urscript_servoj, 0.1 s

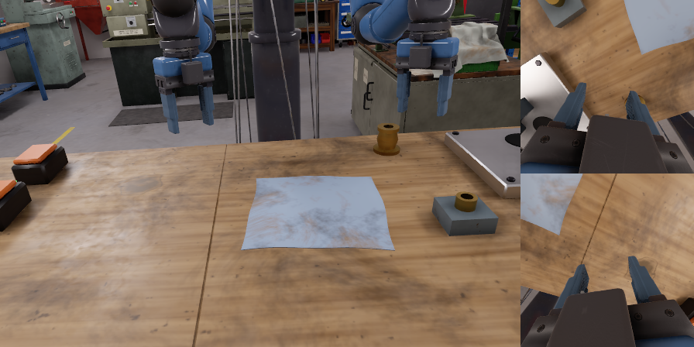R joints -3 25 92 0 -113 -32, 581 -189 146, 7 0 -100, 57 -82 4, 62. L joints 4 24 94 0 -113 -42, 574 250 145, 8 0 -100, -62 -79 -5, 62. Torso joints 789. Camera 1310 -47 402, -89 -2 -46, 1 100 -6
servoj([-0.0527, 0.4335, 1.6001, -0.0012, -1.9657, -0.5609]) # right
rq_move(87) # right
servoj([0.0705, 0.4108, 1.6351, 0.0007, -1.9662, -0.7366]) # left
rq_move(87) # left
set_torso([0.789])

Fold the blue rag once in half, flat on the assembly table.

servoj([-0.1084, 0.4343, 1.6023, 0.0083, -1.9697, -0.8157]) # right
servoj([0.0221, 0.4234, 1.6220, 0.0054, -1.9746, -1.0271]) # left
